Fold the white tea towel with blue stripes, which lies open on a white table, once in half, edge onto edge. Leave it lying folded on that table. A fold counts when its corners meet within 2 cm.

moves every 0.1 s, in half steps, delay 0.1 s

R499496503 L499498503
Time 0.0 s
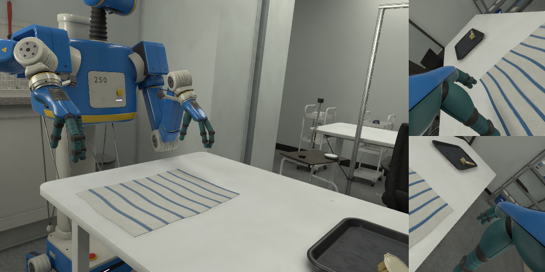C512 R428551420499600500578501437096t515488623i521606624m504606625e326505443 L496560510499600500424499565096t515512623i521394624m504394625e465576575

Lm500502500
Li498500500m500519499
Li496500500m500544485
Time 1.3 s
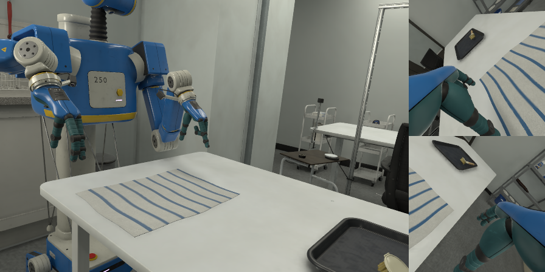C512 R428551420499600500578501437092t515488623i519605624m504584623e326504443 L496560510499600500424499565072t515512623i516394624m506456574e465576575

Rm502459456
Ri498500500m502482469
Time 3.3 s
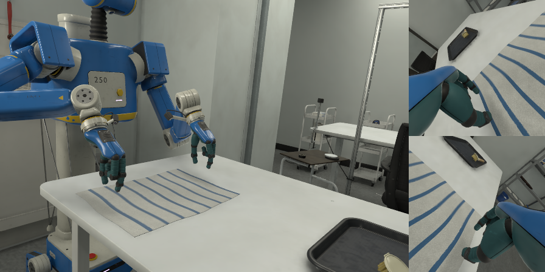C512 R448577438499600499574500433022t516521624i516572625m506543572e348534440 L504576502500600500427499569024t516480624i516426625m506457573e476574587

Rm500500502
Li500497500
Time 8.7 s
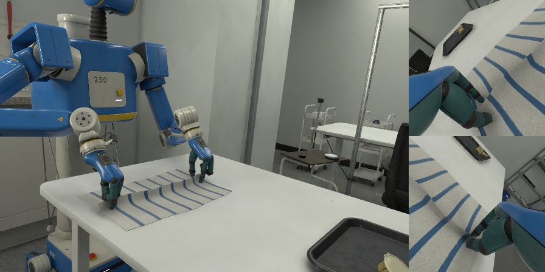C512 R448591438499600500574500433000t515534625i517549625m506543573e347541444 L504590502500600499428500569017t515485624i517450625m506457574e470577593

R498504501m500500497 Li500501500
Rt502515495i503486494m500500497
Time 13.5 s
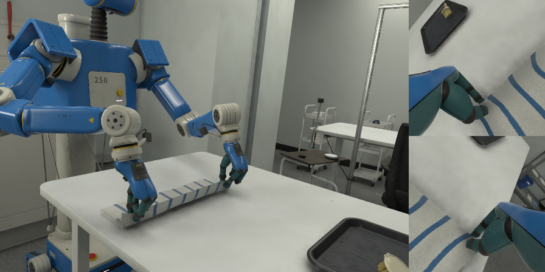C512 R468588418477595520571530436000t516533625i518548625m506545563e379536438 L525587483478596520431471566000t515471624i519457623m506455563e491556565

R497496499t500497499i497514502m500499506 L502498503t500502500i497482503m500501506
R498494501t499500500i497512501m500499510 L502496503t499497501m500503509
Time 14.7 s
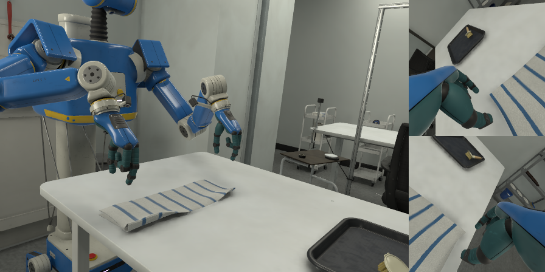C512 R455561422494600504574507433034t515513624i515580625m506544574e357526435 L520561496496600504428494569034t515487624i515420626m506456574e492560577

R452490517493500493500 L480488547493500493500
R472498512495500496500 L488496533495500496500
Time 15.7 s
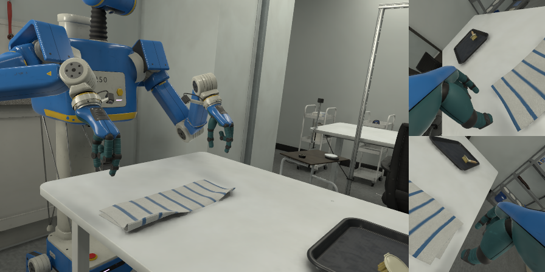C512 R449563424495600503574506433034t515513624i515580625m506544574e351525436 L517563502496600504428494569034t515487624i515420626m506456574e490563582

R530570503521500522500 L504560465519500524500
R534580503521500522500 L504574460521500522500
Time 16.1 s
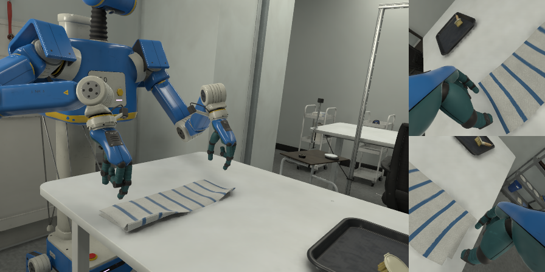C512 R455577425480597517571526435034t515513624i515580625m506544574e364532436 L518576494481596518430474566034t515487624i515420626m506456574e490561573

R531546490509500511500 L513550471508500509500
R529526482 L520530479503500505500
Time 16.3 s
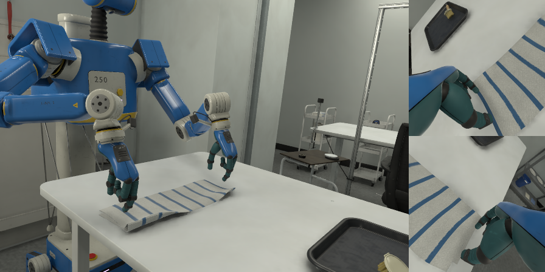C512 R458583424476595521570532436034t515513624i515580625m506544574e369534437 L519582491477595521431469565034t515487624i515420626m506456574e489560570

R527514479 L523520484
R525510480 L523512484
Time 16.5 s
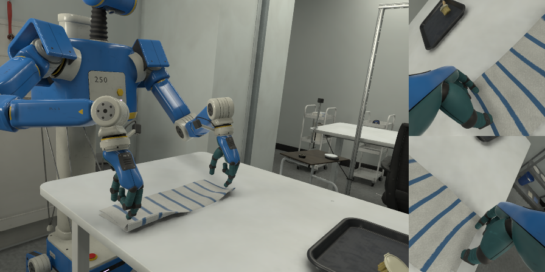C512 R461585422475595521570533436034t515513624i515580625m506544574e372534437 L521584489475594522432467565034t515487624i515420626m506456574e490558568

R521512480 L520510483
R516514483 L517508485
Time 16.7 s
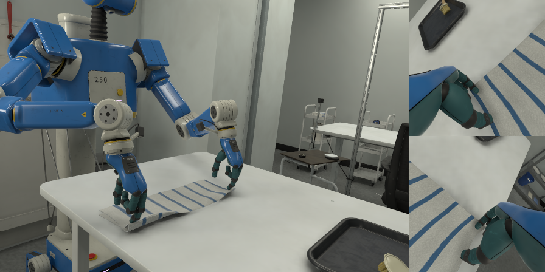C512 R463586420475595521570533436034t515513624i515580625m506544574e375535438 L523585487475594522432467565034t515487624i515420626m506456574e490557567

R511512484 L514506489
R508512490 L509506495
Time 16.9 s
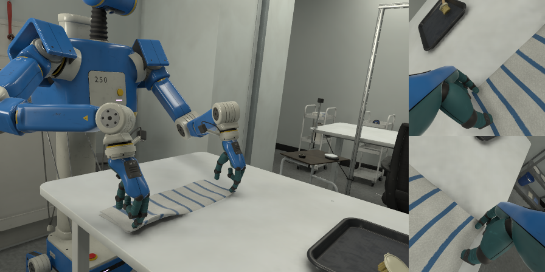C512 R464588418475595521570532436034t515513624i515580625m506544574e376535438 L524586486476594522432467565034t515487624i515420626m506456574e491556566

R507508496 L505504497
R502504499 L501502497
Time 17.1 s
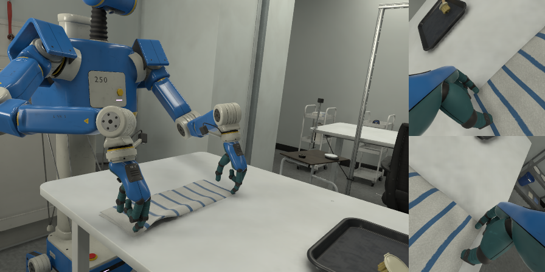C512 R465589417475595521570532436034t515513624i515579625m506544574e377536438 L525587485476595522431467565034t515487624i515420626m506456574e491556565

hold
Ri500502501
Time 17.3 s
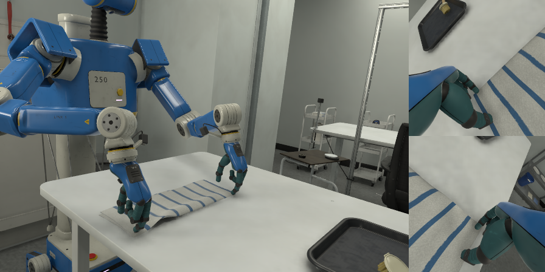C512 R465589417476595520570532436033t515513624i515579625m506544574e377536438 L525587485476595522431468565034t515487624i515420626m506456574e491556565

hold
Ri500503501
hold
Ri500504500
R498498501 L499494503
R499490503 L499486503
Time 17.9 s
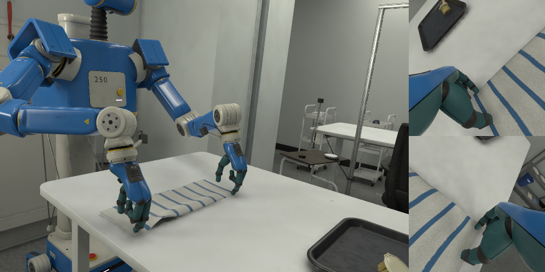C512 R465589417476595520570531436033t515513624i515579626m506544574e377536438 L525587485476595521431468565034t515487624i515420626m506456574e491556565

R498474504499500498500i500505500 L498470504498500497500
R494454506494500494500 L497452507493500493500
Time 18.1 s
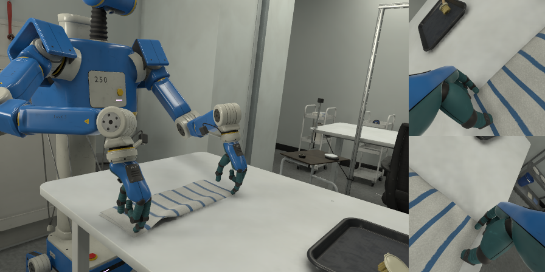C512 R465588417476595520570532436035t515513624i515581626m506544574e377535438 L525586485476595522431468565034t515487624i515420626m506456574e491556565

R488438507490500487500i500499500 L492438514487500487500
R480428512486500485500 L487430524485500483500
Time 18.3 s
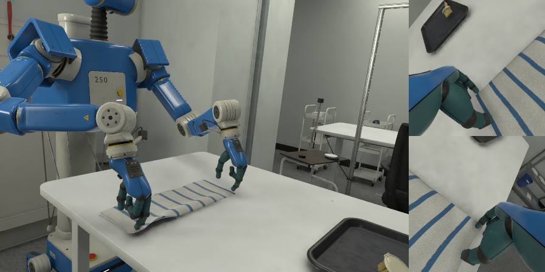C512 R465584417478596518571529435036t515513624i515583625m506544574e374534437 L525581485479596519431472566034t515487624i515420626m506456574e491556567

R470426516485500483500i500497500 L484430535485500483500
R458424519485500483500e431470491 L481432546485500483500
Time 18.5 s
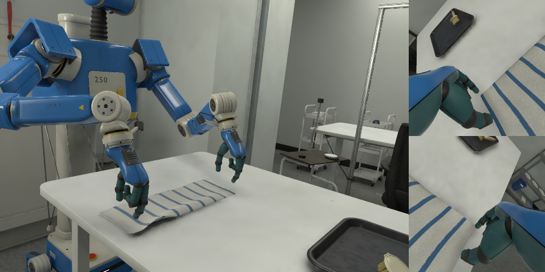C512 R463577418483598514572521434035t515513624i515581626m506544574e369532436 L523575488485598514429479567034t515487624i515420626m506456574e491558571

R447430521485500483500 L478438556485500483500
R442434524485500483500 L472442562485500483500
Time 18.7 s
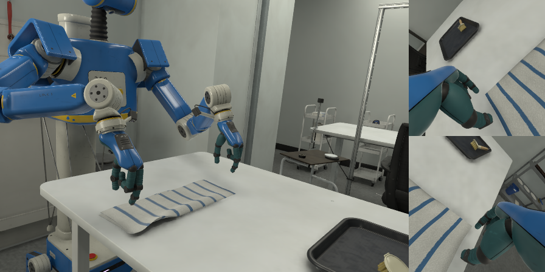C512 R459570419489599509573514433034t515513624i515580626m506544574e361528435 L522569492490599509428487568034t515487624i515420626m506456574e491560575

R445446524489500486500 L473450559486502485500
R454462521491500489500 L476462550491502489500
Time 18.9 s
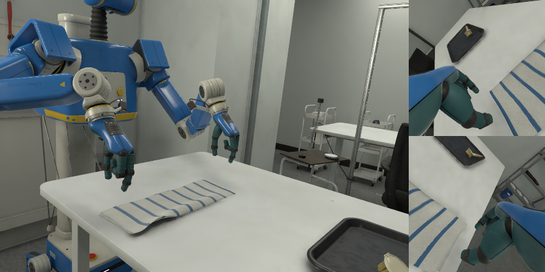C512 R453564421495600503574506433034t515513624i515580626m506544574e353526436 L519564498496600503428495569034t515487624i515420626m506456574e490563581

R470478516 L485478533494500494500
R486490508
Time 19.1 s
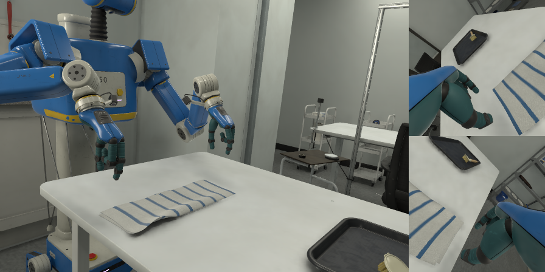C512 R449561423499600501574502433034t515513624i515580626m506544574e348524436 L517560502500600501428500569034t515487624i515420626m506456574e490564584

R498496504500500500500 L499496505500500500500
L501498502
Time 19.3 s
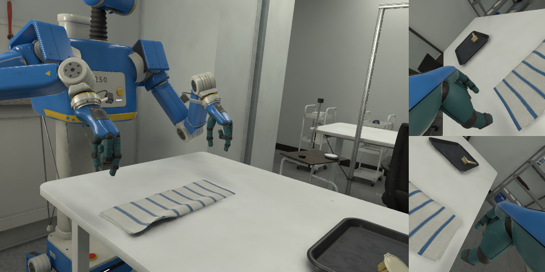C512 R448560424499600501574501433034t515513624i515580626m506544574e348524436 L517560503500600500428501569034t515487624i515420626m506456574e490564584

hold
hold
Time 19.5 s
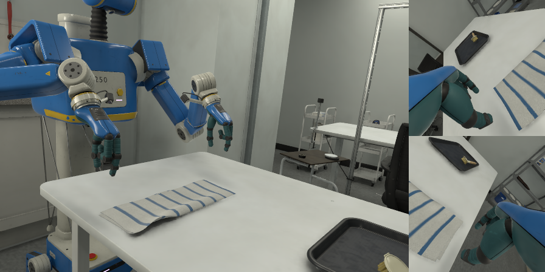C512 R448561423499600500574501433034t515513624i515580626m506544574e348524437 L517560503500600500428500569034t515487624i515420626m506456574e490564584

hold
R498496501
hold
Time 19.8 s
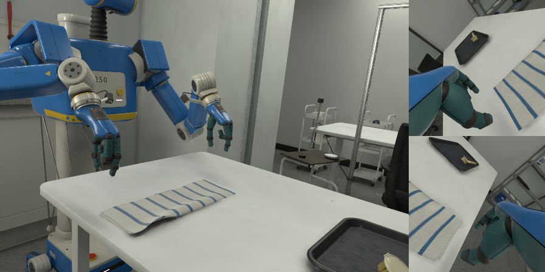C512 R448561424499600501574501433034t515513624i515580626m506544574e348524437 L517560503500600500428500569034t515487624i515420626m506456574e490564584

hold
hold
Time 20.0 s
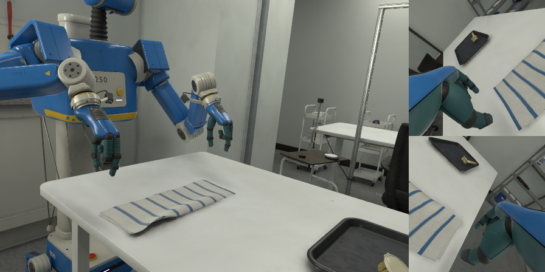C512 R448561423499600501574501433034t515513624i515580626m506544574e348524437 L517560503500600500428500569034t515487624i515420626m506456574e490564584

hold
hold
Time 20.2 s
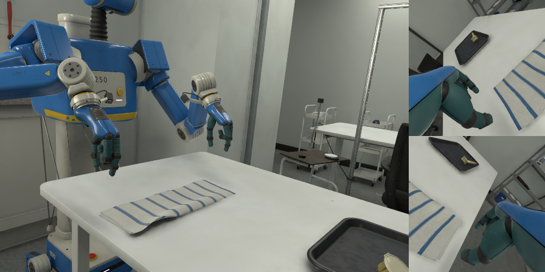C512 R448561423499600501574501433034t515513624i515580626m506544574e348524437 L517560503500600500428500569034t515487624i515420626m506456574e490564584

hold
hold
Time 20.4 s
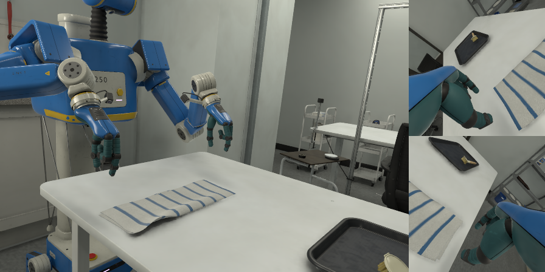C512 R448561423499600501574501432034t515513624i515580626m506544574e348524437 L517560503500600500428500569034t515487624i515420626m506456574e490564584

hold
hold
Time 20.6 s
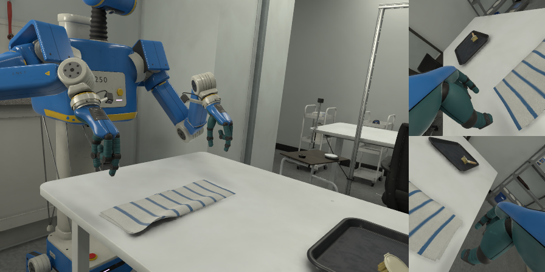C512 R448561423499600501574501432034t515513624i515580626m506544574e348524437 L517560503500600500428500569034t515487624i515420626m506456574e490564584

hold
hold
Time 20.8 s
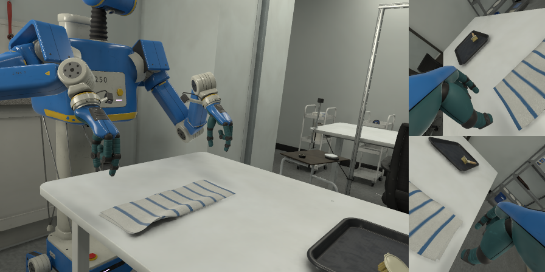C512 R448561423499600501574501433034t515513624i515580626m506544574e348524437 L517560503500600500428500569034t515487624i515420626m506456574e490564584

done
